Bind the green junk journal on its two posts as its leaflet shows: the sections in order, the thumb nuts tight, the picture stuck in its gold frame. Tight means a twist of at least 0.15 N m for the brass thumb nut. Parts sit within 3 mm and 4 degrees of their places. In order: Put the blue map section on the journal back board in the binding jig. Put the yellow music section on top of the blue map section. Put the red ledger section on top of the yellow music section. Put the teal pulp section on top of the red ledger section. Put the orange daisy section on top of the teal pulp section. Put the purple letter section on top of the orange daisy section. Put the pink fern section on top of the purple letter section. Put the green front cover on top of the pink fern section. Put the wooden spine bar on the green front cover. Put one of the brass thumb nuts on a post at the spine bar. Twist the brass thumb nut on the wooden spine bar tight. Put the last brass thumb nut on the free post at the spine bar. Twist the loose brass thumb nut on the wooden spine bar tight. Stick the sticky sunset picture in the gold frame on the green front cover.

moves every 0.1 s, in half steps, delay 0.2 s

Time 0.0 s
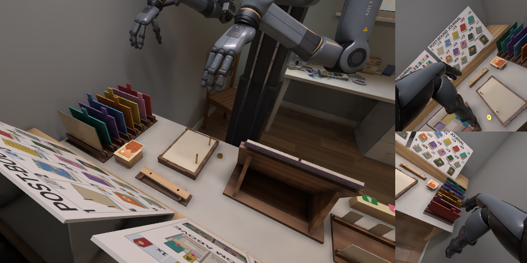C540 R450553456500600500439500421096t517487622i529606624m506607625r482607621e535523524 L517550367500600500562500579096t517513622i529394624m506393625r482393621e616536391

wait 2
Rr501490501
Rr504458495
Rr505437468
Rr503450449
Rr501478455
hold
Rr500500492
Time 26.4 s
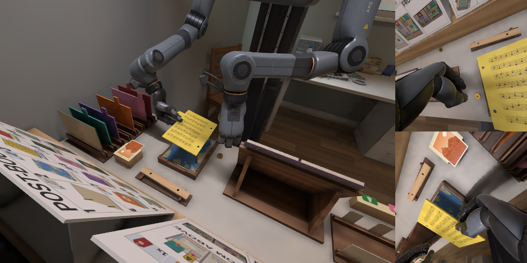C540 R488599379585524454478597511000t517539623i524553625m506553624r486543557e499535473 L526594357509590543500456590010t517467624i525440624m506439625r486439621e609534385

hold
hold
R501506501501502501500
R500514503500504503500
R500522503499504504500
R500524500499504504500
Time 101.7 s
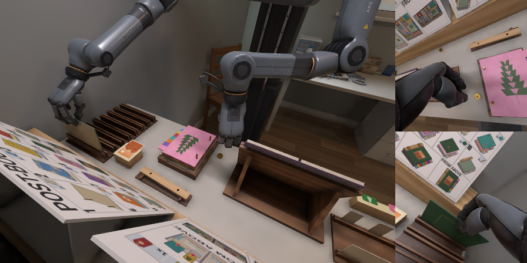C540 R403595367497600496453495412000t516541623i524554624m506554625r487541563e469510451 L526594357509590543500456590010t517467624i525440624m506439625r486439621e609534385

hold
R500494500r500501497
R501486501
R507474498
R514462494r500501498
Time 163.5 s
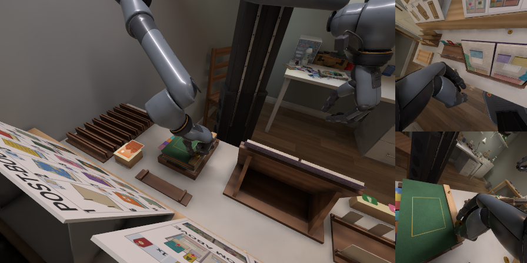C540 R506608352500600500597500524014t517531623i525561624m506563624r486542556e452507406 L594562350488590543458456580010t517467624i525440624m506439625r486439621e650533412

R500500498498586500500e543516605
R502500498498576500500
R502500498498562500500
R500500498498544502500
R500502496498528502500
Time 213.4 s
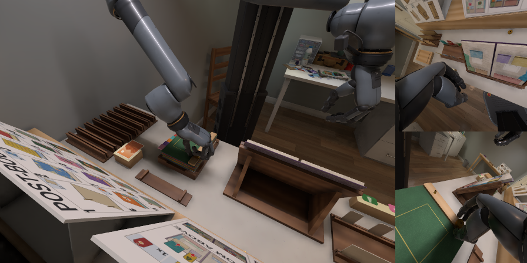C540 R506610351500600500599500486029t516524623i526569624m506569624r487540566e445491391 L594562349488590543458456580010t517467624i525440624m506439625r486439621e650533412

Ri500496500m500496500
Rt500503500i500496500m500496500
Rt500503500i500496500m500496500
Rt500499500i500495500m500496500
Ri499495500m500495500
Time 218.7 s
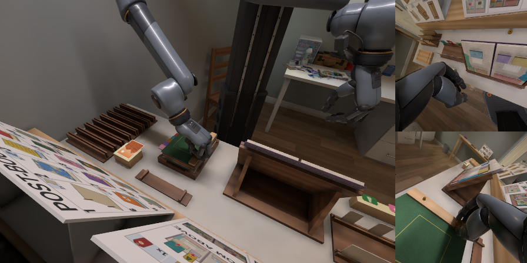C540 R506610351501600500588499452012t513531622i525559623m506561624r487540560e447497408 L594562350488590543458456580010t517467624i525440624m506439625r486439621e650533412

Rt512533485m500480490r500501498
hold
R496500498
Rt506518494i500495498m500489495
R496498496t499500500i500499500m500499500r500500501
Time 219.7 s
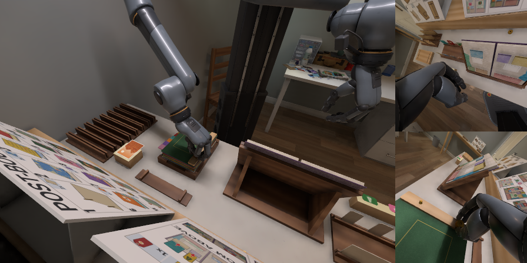C540 R506610352500600500584500445016t512530623i525561624m506564625r487542558e448499413 L594562350488590543458456580010t517467624i525440624m506439625r486439621e650534412

R496498498502456502500t504495500i501507500r500499505
R500496500502468500500t504497501m500502500r500499506
R502500504502484500500t503500501i500502501r500500505
R500502502r500500504
hold
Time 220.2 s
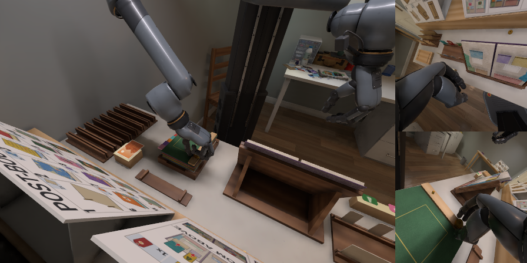C540 R506610351500600499598500482028t514524623i525568624m506569624r487540561e444490391 L594562349488590543458456580010t517467624i525440624m506439625r486439621e650534411

hold
hold
hold
Rt501505500i500495500m500495500
Rt501506500m500494500
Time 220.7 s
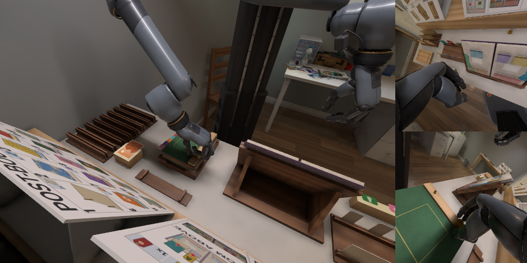C540 R506610351500600500599500486028t516524624i525569625m506569625r487540566e445491390 L594562349488590543458456580010t517467624i525440624m506439625r486439621e650534411

Rt500505500i499494500m500494500
Rt500505500i499494500m500494500
Rt500499500i499494500m500494500
Ri500498499m500494499
R498502500500498500500t501514496i499492497m500495497r500500499
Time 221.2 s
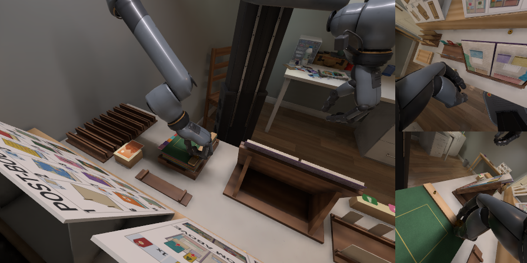C540 R506610351500600500599500486018t517529624i525564625m506562625r487540566e445491390 L594562350488590543458456580010t517467624i525440624m506439625r486439621e650534411

Rt503529490i499486495m500489494r500500497
R496502502500500500500t505540482i498479492m500484491
Ri498478491r500500497
Ri498477491m500483491r500500497
Rr500500497 L500500500
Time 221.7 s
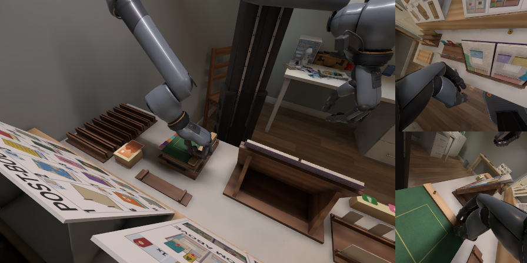C540 R506610351501600500599499486015t517530624i525563625m506560625r487540564e445491390 L594562350488590543458456580010t517467624i525440624m506439625r486439621e650534411

R500502500500504502500r500500497
R500502500500516502500
R500502500500530502500r500501497
R502502500500544500500e505526576
R504502500500550500500
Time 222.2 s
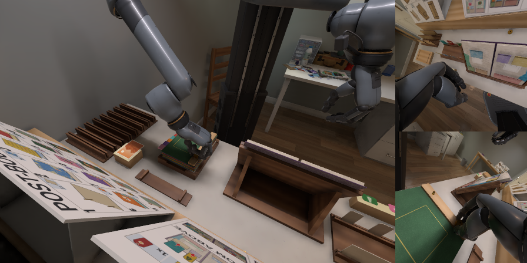C540 R506610351501600500598499480014t517531624i525562625m506560625r487540560e444491391 L594562350488590543458456580010t517467624i525440624m506439625r486439621e650534411

R500502500498546502500i499482492m500482490r500501499
R498500500498538502500 L502500502
R496500498500522502500
R496500496500508502500t512537483i499485494m500478489r500501499
hold
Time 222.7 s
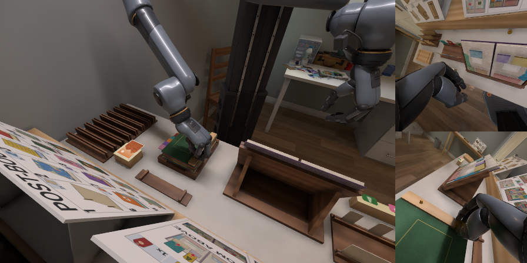C540 R507610352501600500583499444012t511532623i524557624m506562625r487542557e449500416 L594562350488590543458456580010t517467624i525440624m506439625r486439621e650533412

Rt514537483
Rt511529489i499489496m500483492
Rt503510498i500496499m500494498 L498500500
Rt498499500i500500499m500501500
Rt498499500i500501500
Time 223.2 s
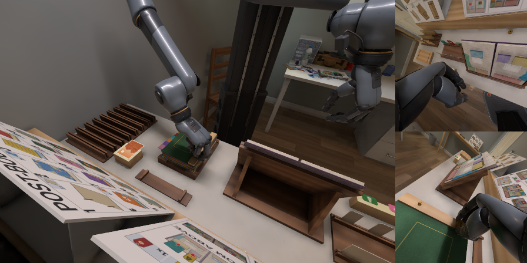C540 R506610352501600500581499442012t512532623i524558624m506563625r486543556e450501418 L594562350488590543458456580010t517467624i525440624m506439625r486439621e650533412

Rt499498500i500501500m500502500
Ri500501500m500502500
Rt501495499i501505499m500505499r500499502
Rt503493500i501511499m500508499r500498506
Rt504494500i501511499m500505499r500497506
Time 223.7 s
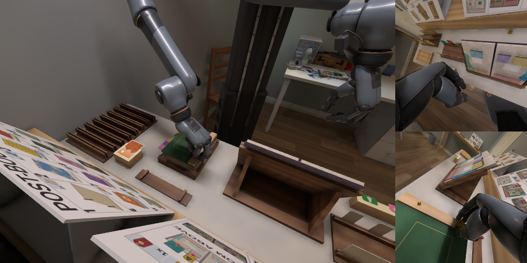C540 R506610352500600500581500442018t511529623i525561625m506565626r486543556e450501419 L594562350488590543458456580010t517467624i525440624m506439625r486439621e650533412

Rt504497500i501507500m500502500r500498506
R502500500i500501501r500500505 L502500500
R502498500t502500500
R500492500r500500502
R500472500i500499500
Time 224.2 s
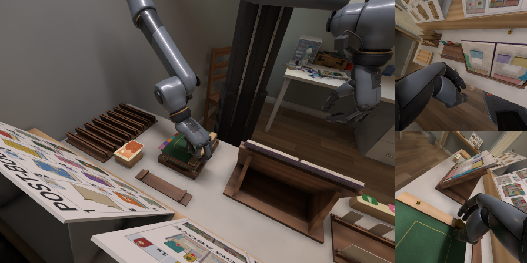C540 R506610351500600500581500441033t516522623i526572624m506571625r487540564e451501419 L594562349488590543458456580010t517467624i525440624m506439625r486439621e650533412

R500454500
R500454502
R500462502
R500478502
hold
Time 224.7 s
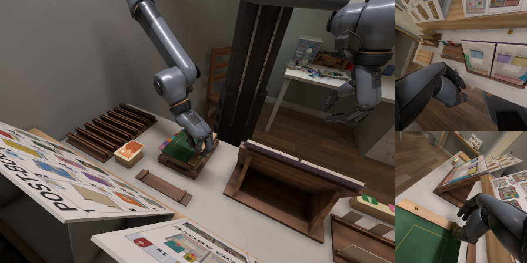C540 R506602351500600500581500441032t517522623i526571625m506571625r487540566e448496420 L594562349488590543458456580010t517467624i525440624m506439625r486439621e650533412

hold
R500500498
hold
hold
Rt500499501i500501501m500499500
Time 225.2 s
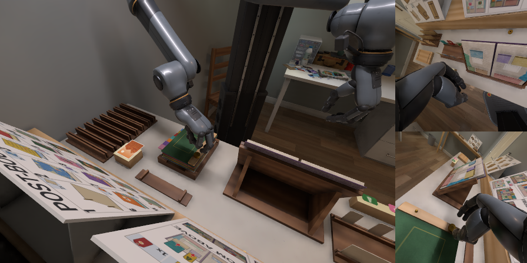C540 R506599351500600500581500441032t517522623i526571625m506571625r487540566e448494421 L594562349488590543458456580010t517467624i525440624m506439625r486439621e650533412

Rt500492502i501510502m500490494
Rt500480502i502522502m500477477
Rt500471499i503529499m500477463
Rt500474497i502523497m500486464
Rt500484496m500497478
Rm500498491
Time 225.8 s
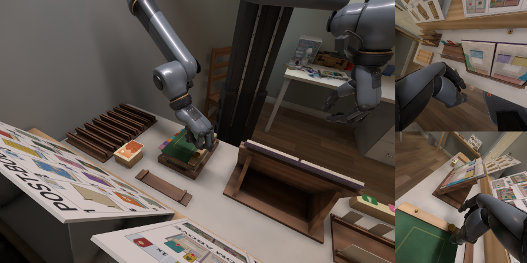C540 R506599351500600500581500441051t517503625i528593627m506548601r487540566e448494421 L594562350488590543458456580010t517467624i525440624m506439625r486439621e650533412

Rm500499494
hold
R502500496t500511502i499496501
R507502483496498500500t500516501i499490501
R514508467494494502500t500517495i499490500
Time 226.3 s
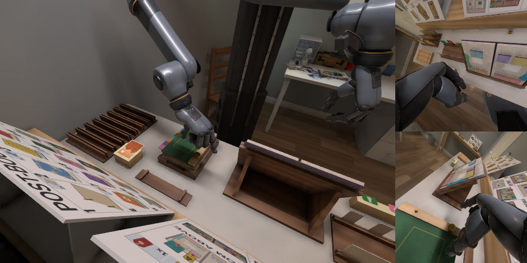C540 R506599351500600500581500441070t516487622i529604624m506544576r487540566e448494421 L594562350488590543458456580010t517467624i525440624m506439625r486439621e650533412

R524514446490490505500t500514490i499492499
R533518426486488507500t501513486i500492493
R542522409482486507500t500511490i499489487
R545524399481484509500t500510494i499489485
R545522397481482509500t500509498i499490490
